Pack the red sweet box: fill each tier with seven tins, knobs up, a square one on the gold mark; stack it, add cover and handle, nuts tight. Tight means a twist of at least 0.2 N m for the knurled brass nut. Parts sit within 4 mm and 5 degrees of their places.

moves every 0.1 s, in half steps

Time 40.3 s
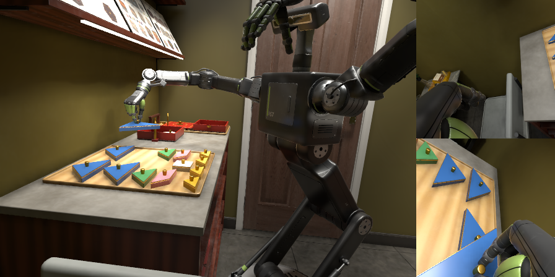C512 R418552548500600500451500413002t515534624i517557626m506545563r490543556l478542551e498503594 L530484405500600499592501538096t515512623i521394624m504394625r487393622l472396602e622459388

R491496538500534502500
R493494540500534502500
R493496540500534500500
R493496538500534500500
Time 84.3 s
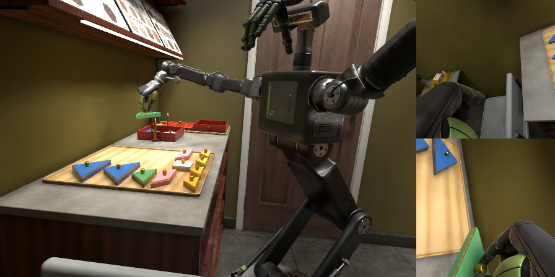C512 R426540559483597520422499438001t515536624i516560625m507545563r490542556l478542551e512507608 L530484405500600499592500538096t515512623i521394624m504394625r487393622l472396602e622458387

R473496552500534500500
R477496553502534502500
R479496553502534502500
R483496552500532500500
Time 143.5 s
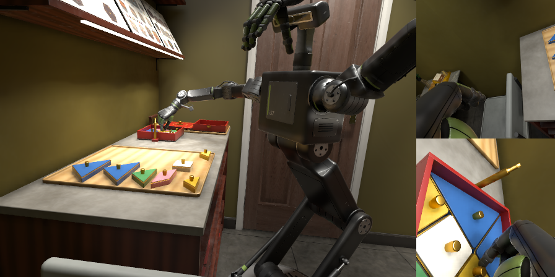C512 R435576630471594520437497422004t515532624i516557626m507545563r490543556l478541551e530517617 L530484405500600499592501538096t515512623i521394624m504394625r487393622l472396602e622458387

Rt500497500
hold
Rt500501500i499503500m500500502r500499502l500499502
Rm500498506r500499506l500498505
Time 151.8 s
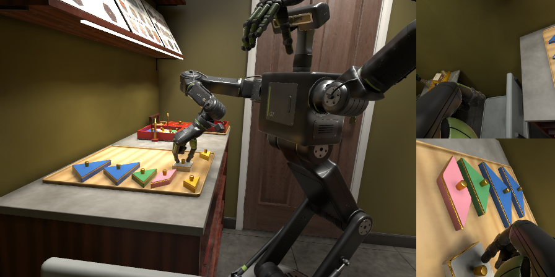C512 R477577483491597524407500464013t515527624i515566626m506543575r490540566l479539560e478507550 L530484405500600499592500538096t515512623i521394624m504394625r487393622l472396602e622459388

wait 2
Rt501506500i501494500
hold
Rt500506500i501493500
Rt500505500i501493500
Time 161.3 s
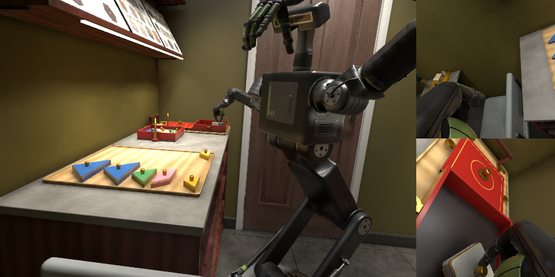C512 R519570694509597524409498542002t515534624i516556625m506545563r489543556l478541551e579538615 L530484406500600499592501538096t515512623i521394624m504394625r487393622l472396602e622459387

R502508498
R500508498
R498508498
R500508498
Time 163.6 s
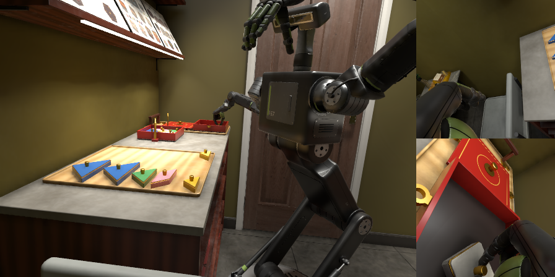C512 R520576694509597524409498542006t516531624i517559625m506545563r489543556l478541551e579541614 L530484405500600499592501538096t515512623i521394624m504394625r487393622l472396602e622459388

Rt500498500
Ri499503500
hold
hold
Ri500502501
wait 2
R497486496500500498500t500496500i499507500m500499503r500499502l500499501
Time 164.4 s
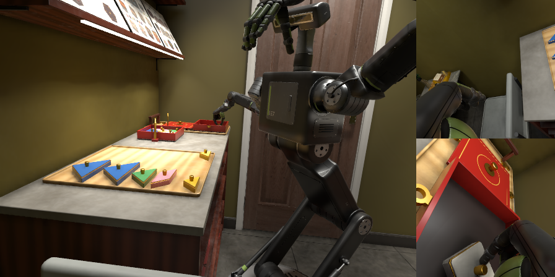C512 R520576694509597524409498542009t516530624i516562626m506545563r489543556l478541551e579541614 L530484405500600499592501538096t515512623i521394624m504394625r487393622l472396602e622459388

R497472494t500497500i499508500m500500504r501497504l500499503
R492456489500496498500i499505499m500499508r500498506l501497504
R488448478500494498500i500500499r500500504l501499505
R474448456500488500500i500498500m500501504r500500503
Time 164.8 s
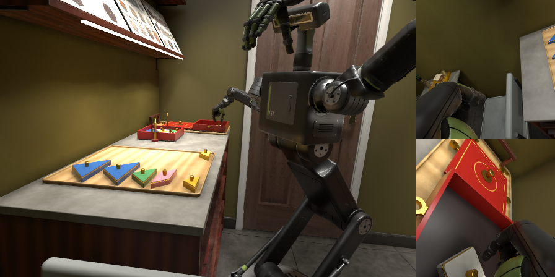C512 R518568692510597523408500540014t515527624i515569625m506544570r490540562l478539555e580537615 L530484406500600499592501538096t515512623i521394624m504394625r487393622l472396602e622459387

R462454438500482500500m500500502r500500502l501500503
R453472423500476500500m500500502r500500502l500500502e507510495
R448490416500474500500m500499503r500500502l500500502e505518493
R448498414500474500500r500500502e505518493
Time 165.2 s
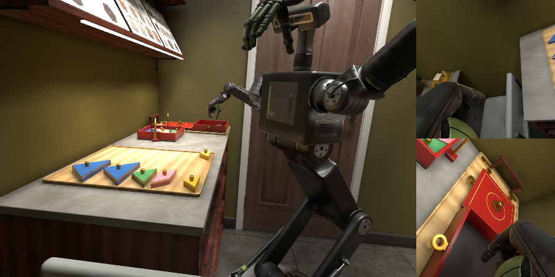C512 R509562677506597525403500525014t515527624i515567626m507544573r490541564l479539558e582539614 L530484405500600499592501538096t515512623i521394624m504394625r487393622l472396602e622459388

R449498412498474500500l500500501e501514494
R449498410498472500500r500500501e497510496
R449498410500472500500e496508499
R448500408500472500500e492508499
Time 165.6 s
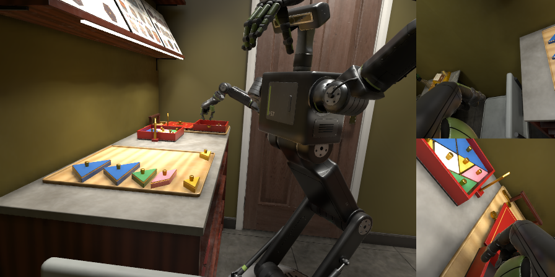C512 R499563660502597526400500507014t515527624i515567626m507543574r490540566l478539559e582541613 L530484406500600499592501538096t515512623i521394624m504394625r487393622l472396602e622459388

R449498410498474500500e486506501
R451498409498474500500e484504503
R450498407498472500500e483502505
R452498407500472500500e477500508
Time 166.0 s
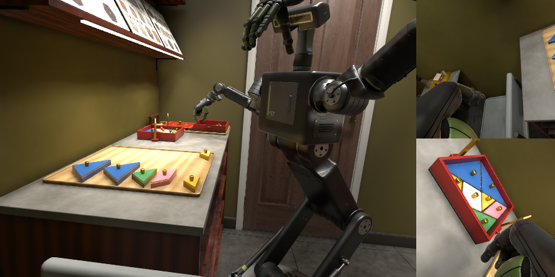C512 R487563638496597525401500484014t515527624i515567626m507543574r490540566l478539559e579542613 L530484405500600499592501538096t515512623i521394624m504394625r487393622l472396602e622459387

R453496409500472500500e473498509
R453496409500472500500e469496510
R454498407498472500500e467494510
R456500406498474500500e465492508
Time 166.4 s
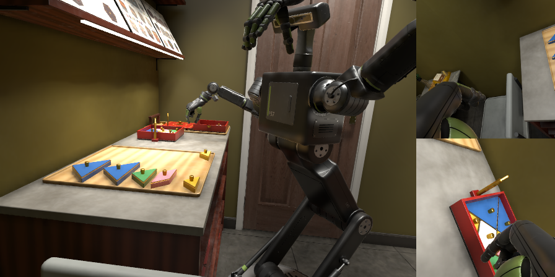C512 R477562619491597524407500464014t515527624i515567626m507543574r490540566l478539559e572541615 L530484406500600499592501538096t515512623i521394624m504394625r487393622l472396602e622459388

R458498406500474500500e459490510
R458498406500472500500e455486510
R458500406500472500500e451484511
R458498406498472500500e447480512
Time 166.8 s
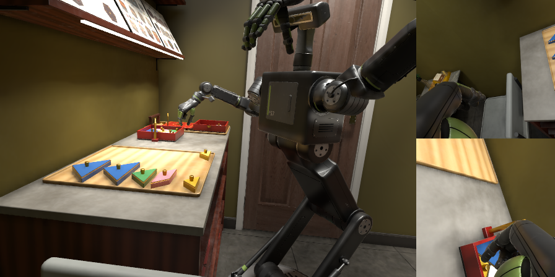C512 R469563601487597522414500448014t515527624i515567626m507543574r490540566l478539559e563538618 L530484405500600499592501538096t515512623i521394624m504394625r487393622l472396602e622458387

R462500405498472500500e445476510
R464500403500472500500e440472507
R464498403500474502500e436466504
R462496405498474502500e431460502
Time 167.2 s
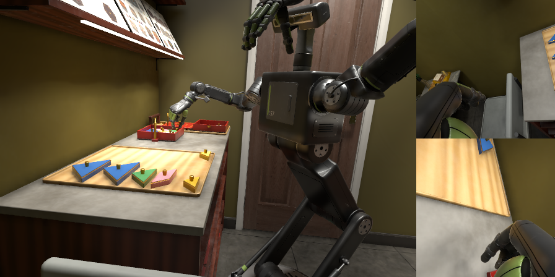C512 R460563578482597519429500430013t515527624i515567626m507543574r490540566l478539559e549531619 L530484405500600499592501538096t515512623i521394624m504394625r487393622l472396602e622458388

R464498405498472500500e426454497
R464498405500472500500
R464494403500472502500
R466500403498474500500
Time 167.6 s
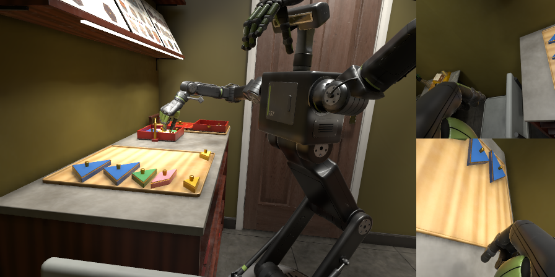C512 R452562558479597515444501417013t515527624i515567626m507543574r490540566l478539559e532519618 L530484405500600499592501538096t515512623i521394624m504394625r487393622l472396602e622459388

R468498404498474500500
R468498406498472500500
R470498404498472500500e418456452
R470498402500472502500
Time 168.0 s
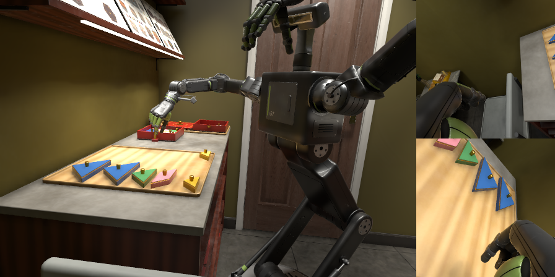C512 R445562537477597510462500407013t515527624i515567626m507543574r490540566l478539559e514507609 L530484405500600499592501538096t515512623i521394624m504394625r487393622l472396602e622459388

R472498401500472502500
R472496401498474500500
R474498403498474500500
R474498403498472502500
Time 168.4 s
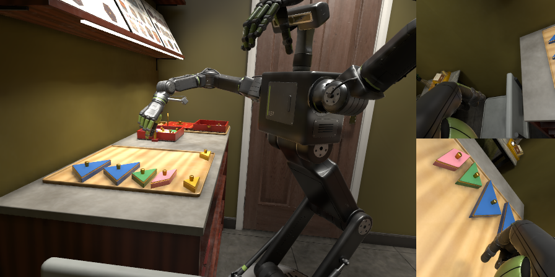C512 R439563518476597505479500402013t515527624i515567626m507543574r490540566l478539559e498502595 L530484405500600499592501538096t515512623i521394624m504394625r487393622l472396602e622459388

R474496403498472502500e442490419
R476498403500474500500
R476498403500474500500
R478496402498474500500
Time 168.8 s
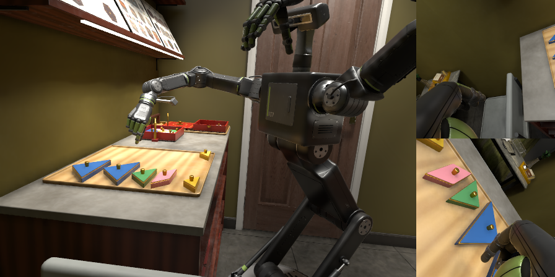C512 R432563494475597500502500400013t515527624i515567626m507543574r490540566l478539559e486501576 L530484405500600499592501538096t515512623i521394624m504394625r487393622l472396602e622459388

R480498404498474502500
R480498404498472502500e467516400
R481500406500474502500
R483506418500478500500
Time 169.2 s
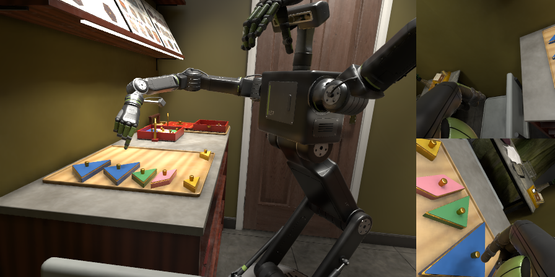C512 R428563476475597495520500402013t515527624i515567626m507543574r490540566l478539559e479505555 L530484405500600499592500538096t515512623i521394624m504394625r487393622l472396602e622458387

R488520435500482500500
R492524457498486502500
R495528474498492502500
R498522490
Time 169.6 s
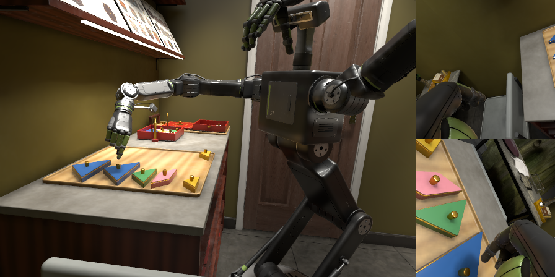C512 R425568462476597491533500405013t515527624i515567626m507543574r490540566l478539559e478512540 L530484405500600499592500538096t515512623i521394624m504394625r487393622l472396602e623458387

R500514498500498500500
hold
hold
hold
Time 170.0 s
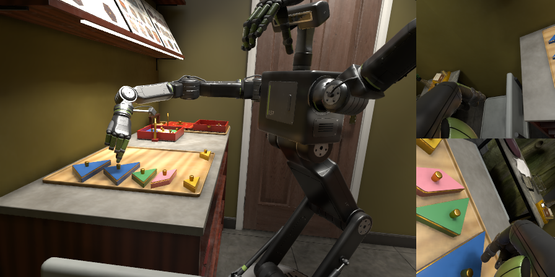C512 R425570461476597491534500406013t515527624i515567626m507543574r490540566l478539559e478513539 L530484405500600499592500538096t515512623i521394624m504394625r487393622l472396602e623458387

hold
hold
R503498506
hold
R503498506
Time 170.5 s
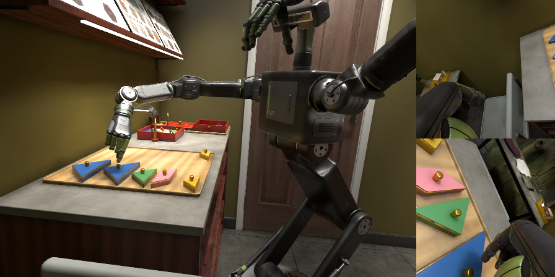C512 R425570462476597491534500406013t515527624i515567626m507543574r490540566l478539559e478513539 L530484405500600499592500538096t515512623i521394624m504394625r487393622l472396602e623458387

hold
hold
hold
R502504500
R500510500
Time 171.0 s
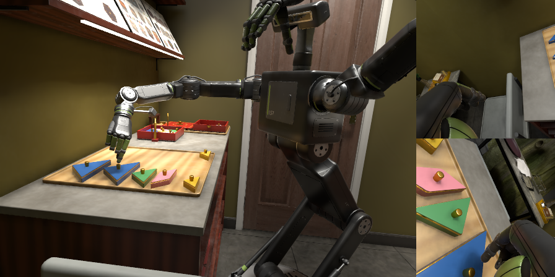C512 R425571462476597491534500406013t515527624i515567626m507543574r490540566l478539559e478513539 L530484405500600499592500538096t515512623i521394624m504394625r487393622l472396602e623458387

R500518502
R501522504
R503520504
R502516502498502502500
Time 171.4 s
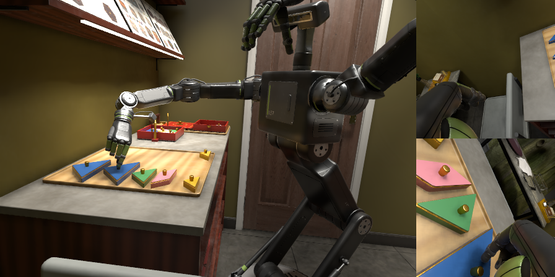C512 R425575462476597491534500406013t515527624i515567626m507543574r490540566l478539559e478516539 L530484405500600499592500538096t515512623i521394624m504394625r487393622l472396602e623458387

R502510502
R501506504500500500500
R500500502
hold
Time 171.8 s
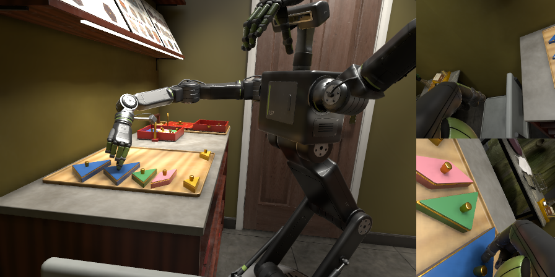C512 R425577462476597491533500406013t515527624i515567626m507543574r490540566l478539559e478517539 L530484405500600499592500538096t515512623i521394624m504394625r487393622l472396602e623458387

R502498502
hold
Rt500504501i500494500
hold
Rt499504500i500494500
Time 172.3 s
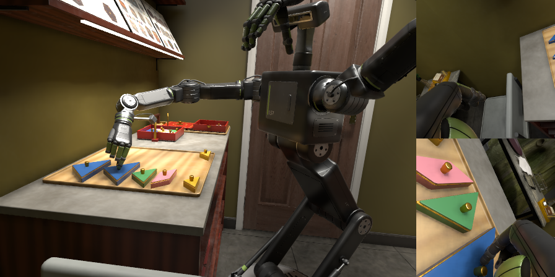C512 R425577462476597491533500406009t515529625i515563626m507543574r490540566l478539559e478517539 L530484405500600499592500538096t515512623i521394624m504394625r487393622l472396602e623458387

Rt500506500i501494500
Rt500506500i501494500
Rt500505500i501494500
Rt500505498i500494498
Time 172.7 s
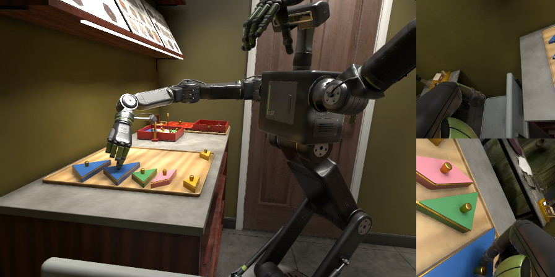C512 R425577462476597491533500406003t515533625i516559627m507543574r490540566l478539559e478517539 L530484405500600499592500538096t515512623i521394624m504394625r487393622l472396602e623458387

Rt501514495i502485494m500500498r500500498l501500498
Rt502523490i504476489m500500497r500500497
Rt503526489i505475488m500500497l501500497
Rt503526489i505475488m500500497r500500497
Rm500500497r500500497l501500498
Rm500500497l500500498
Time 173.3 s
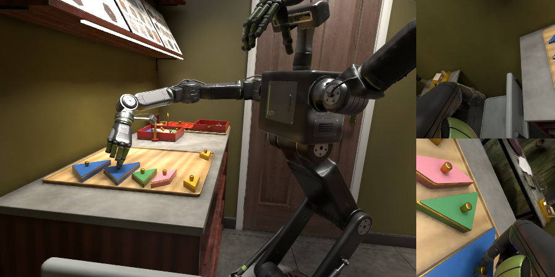C512 R425577462476597491533500406001t515534624i516557626m507544569r490540561l479539556e478517539 L530484405500600499592500538096t515512623i521394624m504394625r487393622l472396602e623458387

Rm500500497r500500497l500500498
hold
Rm500500497r500501497l500501498
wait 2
R502484502m500501497r500501498l500501499
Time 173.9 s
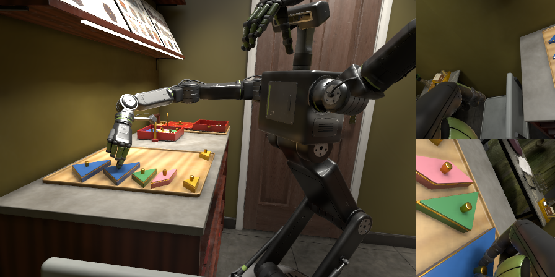C512 R425577462476597491533500406001t515535624i516557626m507544565r490541558l479540552e478517539 L530484405500600499592500538096t515512623i521394624m504394625r487393622l472396602e623458387

R502470502e498478500
R501452504
R502440512500504500500r500501499l500501499
R505432530500512500500
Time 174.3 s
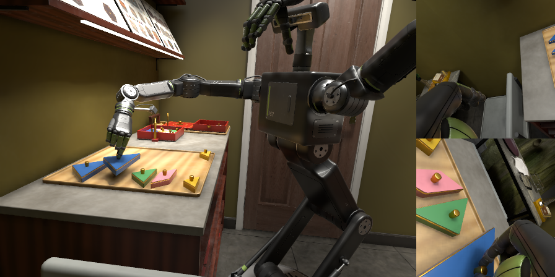C512 R425567463476597492531500405001t515535624i516557626m507545563r490542556l478542551e478512541 L530484405500600499592500538096t515512623i521394624m504394625r487393622l472396602e622459388

R505432552500518500500
R507432570500524500500e511448581
R508432578500528500500e520444586
R511434579500528500500e525450583
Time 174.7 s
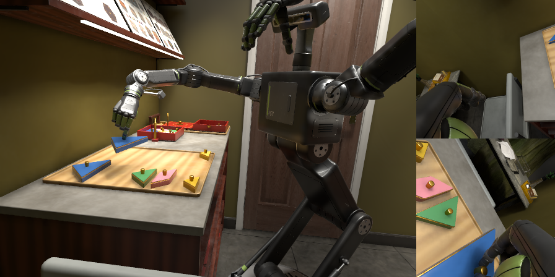C512 R427553478474596497513500401001t515535624i516557626m507545563r490542556l478542551e480500558 L530485405500600499592500538096t515512623i521394624m504394625r487393622l472396602e623459387

R511436579500528500500e529458578
R511438579500530500500e534460573
R511446583500532498500e537466570
R514466587500532498500e540478572
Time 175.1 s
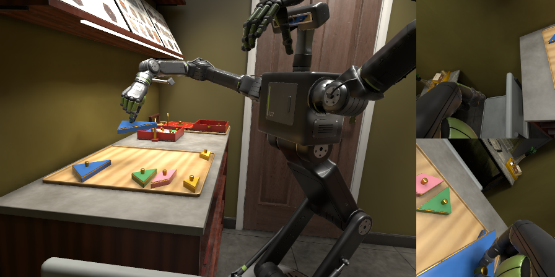C512 R429541496474597502490499401001t515535624i516557626m507545563r490542556l478542551e487492575 L530484405500600499592500538096t515512623i521394624m504394625r487393622l472396602e622459388

R516480589500532500500
R517494590502534500500
R517498590502534500500
R517498590500534500500
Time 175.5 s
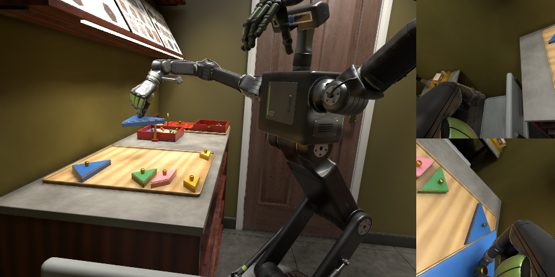C512 R432541516475596509465499406001t515535624i516557626m507545563r490542556l478542551e497492590 L530484405500600499592500538096t515512623i521394624m504394625r487393622l472396602e622459387

R519496590500534500500
R518496588500534498500e549516554
R518496586500534498500e548528550
R518496588502534500500e548540548
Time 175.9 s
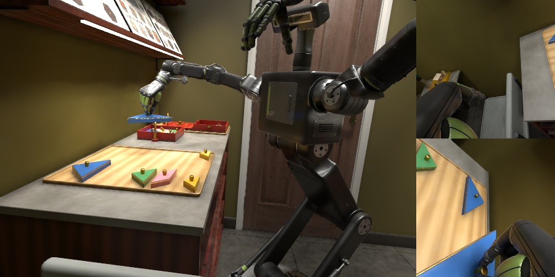C512 R435541535479597514443499418001t515535624i516557626m507545563r490542556l478542551e508497603 L530485405500600499592500538096t515512623i521394624m504394625r487393622l472396602e622459387

R521498590502534500500
R520494588502534500500
R520496588502534500500
R520496588500534500500
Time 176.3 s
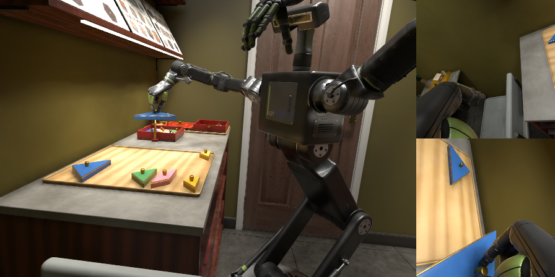C512 R440540555483597519424499436001t515535624i516557626m507545563r490542556l478542551e518506612 L530484405500600499592500538096t515512623i521394624m504394625r487393622l472396602e622459388

R522498587500534500500
R522496587502534500500
R522496587502534500500
R522496587502534500500
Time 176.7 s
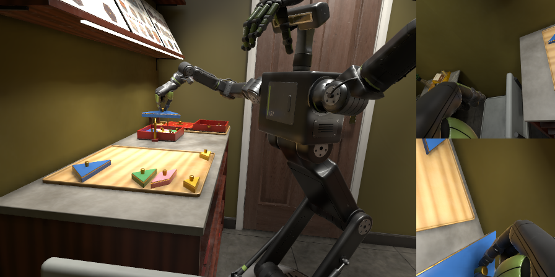C512 R444540574488597523410499457001t515535624i516557626m507545563r490542556l478542551e528516617 L530484405500600499592501538096t515512623i521394624m504394625r487393622l472396602e622459388

R524498587502534498500e536542510
R526498585502534498500
R526496585500534500500
R526498585502534500500
